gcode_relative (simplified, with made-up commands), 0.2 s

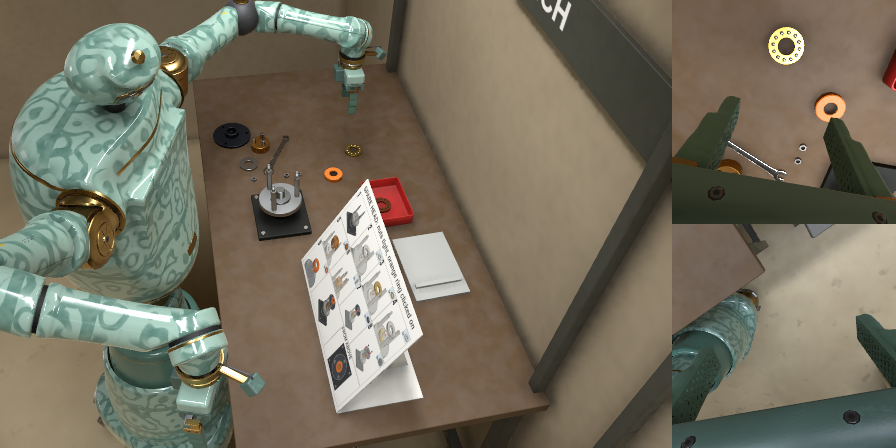R 330 -465 319, 1 0 -100, 0 -100 0, 110. L 442 535 189, 0 -1 -100, 33 -94 1, 69. Base. Camera 545 -916 1290, -5 67 -74, 99 13 5

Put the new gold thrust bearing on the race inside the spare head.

T2 G91 G1 X22.6 Y6.7 Z-16.0
